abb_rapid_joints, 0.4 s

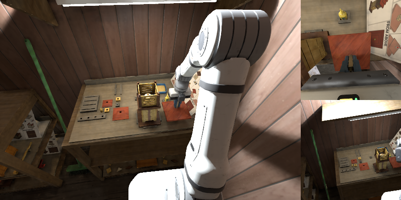R joints 8 21 119 0 40 -11, 501 -65 139, 0 0 -100, 6 -100 0, 12. Torso joints 530. Head -6 46. Camera 4 142 722, 69 -7 -72, -10 -100 0
MoveAbsJ [8.3,20.9,118.9,-0.1,40.2,-11.5], vmax, fine, tool0;
g_MoveTo 11.8;
Set_torso [529.9];
Set_head [-5.5,46.4];

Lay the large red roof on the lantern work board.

MoveAbsJ [8.2,26.2,120.7,0.0,33.0,-11.3], vmax, fine, tool0;
g_MoveTo 7.0;
Set_head [-5.5,46.3];
